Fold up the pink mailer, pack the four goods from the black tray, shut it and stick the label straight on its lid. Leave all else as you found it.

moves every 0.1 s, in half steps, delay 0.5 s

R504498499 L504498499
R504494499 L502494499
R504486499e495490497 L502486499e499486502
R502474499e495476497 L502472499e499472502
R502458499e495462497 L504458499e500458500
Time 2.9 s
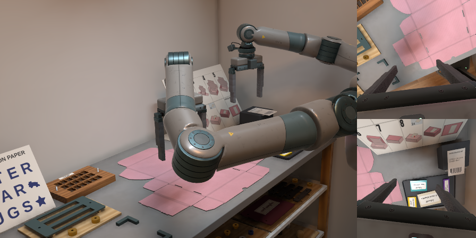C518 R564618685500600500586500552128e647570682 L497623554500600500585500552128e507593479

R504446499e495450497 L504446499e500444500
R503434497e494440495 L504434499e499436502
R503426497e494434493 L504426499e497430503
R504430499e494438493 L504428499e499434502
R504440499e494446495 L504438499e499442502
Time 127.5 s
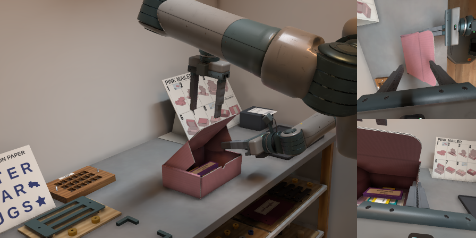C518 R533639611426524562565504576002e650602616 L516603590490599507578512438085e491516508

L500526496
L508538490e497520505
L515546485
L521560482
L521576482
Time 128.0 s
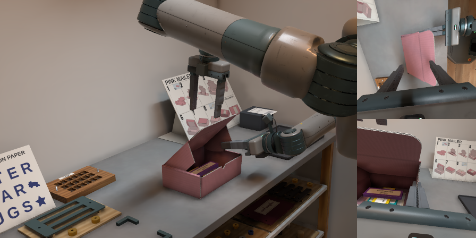C518 R533639611426524562565504576002e650602616 L516603590490599507578512438085e491516508

L510584490
L497582498503500504500e501548514
L488570505505500507500e506534515
L485556506511500513472e504520509
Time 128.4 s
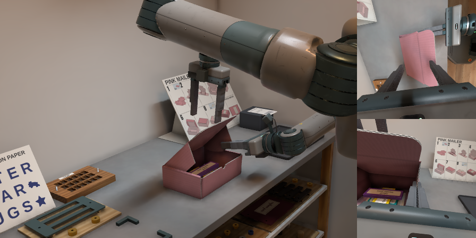C518 R533639610425524562565504576002e650602616 L517609589491599507577511438085e490519509

L488538505516500520500
L490524506520500525469
L488510509523500529500
L485510510523500529490
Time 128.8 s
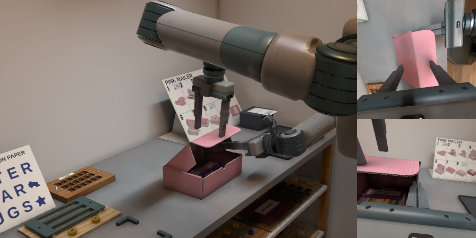C518 R533639610425524562565504576002e650603616 L519621587491599507577511438085e490526511

L483510514523500529500
L482508513522500526490
L485504510522500526490
R508502493495498497515 L488502509520500525490e518498517
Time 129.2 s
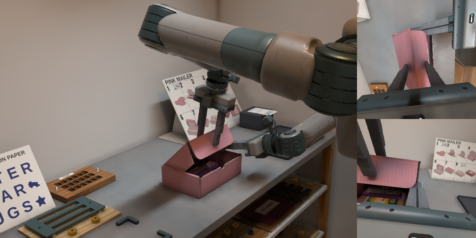C518 R533639611426523563565502576002e650603616 L518626588481597516575524439050e491525512

R534502471495498497512 L493502505515498518490
R565504449
R575500443497494498500e554500498 L500502496495498493500
R566498456498488495500 L508502490485500482511
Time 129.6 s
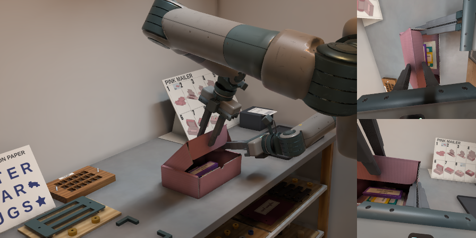C518 R533639611427523564566502575002e649603616 L515627590466590528570544443032e494524514

R548496492500476491500 L511504488479500472500
R532496525500468488500 L515506485477500471519
R514500537498470487500 L516504484477500471500
R493508533495478488500 L518502485480500475508
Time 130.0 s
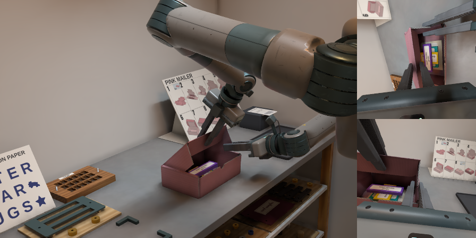C518 R539640607426526563565503576014e655604615 L515627591458584534565554447023e496523516

R484514521 L517502486483500477500
R484520512 L512502486487500482505
R492524502 L510506487492500486500
R498524499e494506499 L510514487
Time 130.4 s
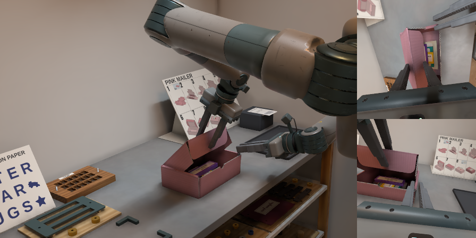C518 R547640606420530553555501583014e667594620 L516628590470592524571539442045e493524513

R500524500 L511524488500500500500
R500522500 L510530490503500506500
L507526492
L503516495503500504500e509504509
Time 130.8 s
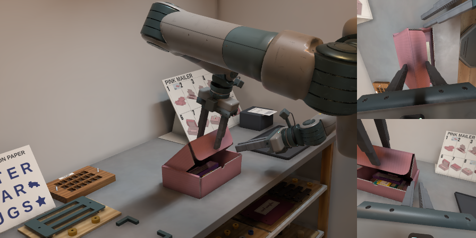C518 R545642609418534546549500587014e668591621 L519629588482597515575524439059e491526512

R500522500499500493500
hold
L497500501
hold
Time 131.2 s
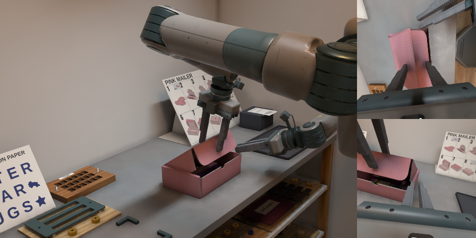C518 R545642609417531546549501587014e668591621 L521632586481597515575524439059e491528513

hold
L499512502506498506500
L502522501511498513504
L505528498511500513500
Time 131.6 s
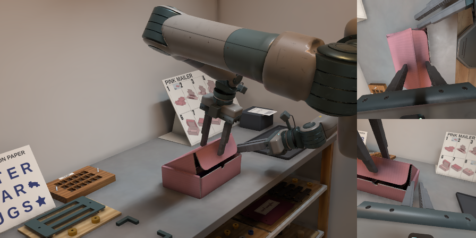C518 R545642609417531546548501587014e668591621 L521633586480597516575525439059e492528513

L507524495507500508492
L511518492497500496500
L514514487489500487513
L518510485484500480500
L520510481481500476522
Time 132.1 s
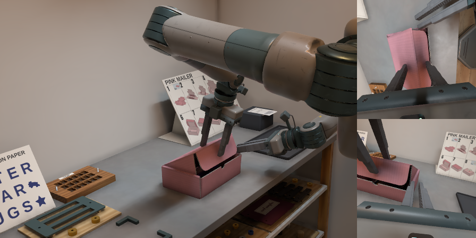C518 R545642609417531546548501588014e668591621 L521635586476595519574530440063e493529515

L519514483481500476500
L519520483481500476504
L516528484484500480500e496534500
L512532486488500484503
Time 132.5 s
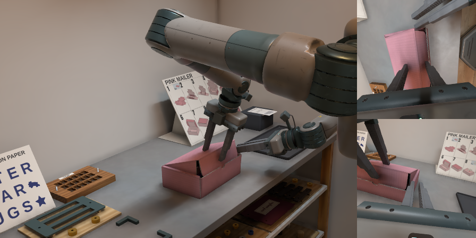C518 R545642609417531546548501588014e668591621 L523638585478596518575528440069e493531515

L506528490492500489500
R505516503500500491500 L497518494
R526494519504496484500 L468482496496500495500
R548470541510490474504 L431446496494500494482
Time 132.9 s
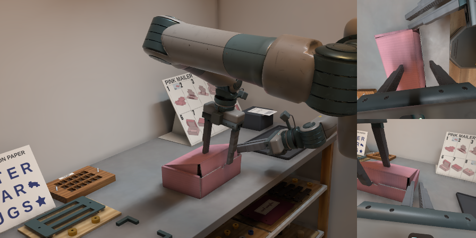C518 R545642609417531546548501588014e668591621 L526640583490599508577512438085e491536514

R571460569518486464500 L390438496493500492500
R575458588521482462500e581376522 L371454492491500488460
R572472600524480461500e575382514 L362478489491500488471
R566482608524478461500 L364494489491500488460
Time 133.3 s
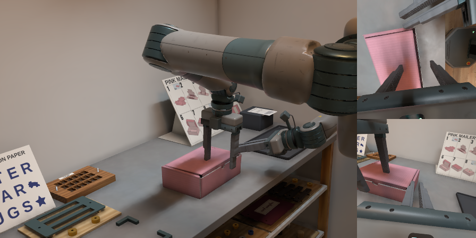C518 R545642609417532545548501588015e669590621 L527644581496600503578505437088e490539513

R561488612525478459500 L402500491495500493460
R561488612522478460505
R563488613524480461500 L484500496
R566488612524480461500
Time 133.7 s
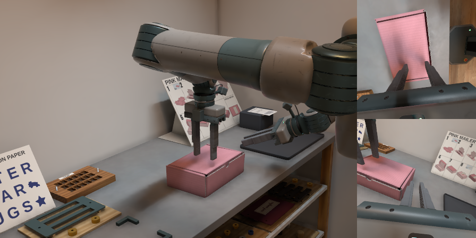C518 R555637621420543542539484591018e681572625 L510636581501600499578498437041e484538505

R569492610528480463500e520440497
R569494610531480465505
R567504610537480470500
R562510615540480477500
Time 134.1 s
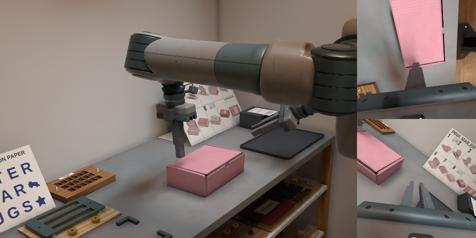C518 R565636640426555539522465591023e691558624 L495636580506600495577492437000e481541503

R558516614541480479500
R558516617543480480504
R560514614544480483500
R562512610544480483503
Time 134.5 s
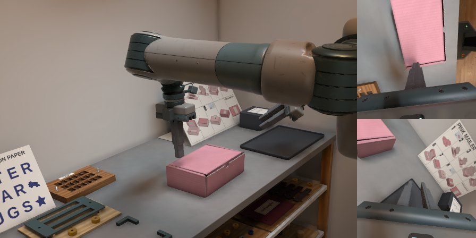C518 R577635658434563540502448585028e696549623 L495636580505600496578493437000e481541503

R562512603543480485500
R557512598542480487500
R549512585536484488500
R541508571529488489500
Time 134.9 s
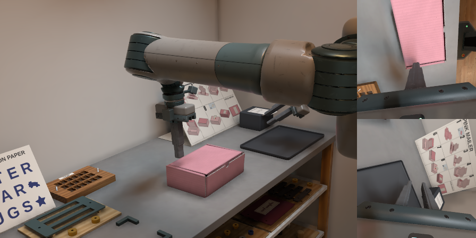C518 R586637678436561547486430570032e697550622 L495636580505600496578493437000e481541503

R531504559524490490500
R525500553523490492505
R523502545517492494500
R517500528512496495500
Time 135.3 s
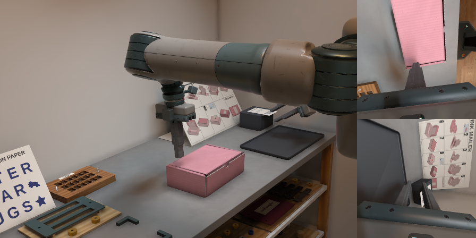C518 R596640696435554553472418549035e699556621 L495636580505600496578493437000e481541502

hold
hold
hold
hold
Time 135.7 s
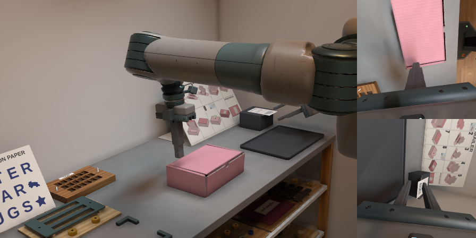C518 R601641706434550556465413535040e700563619 L495636580505600496578493437000e481541502

R492498502503498504500
R491500509505498507500
R489502512509498509500
R492500514510500510500
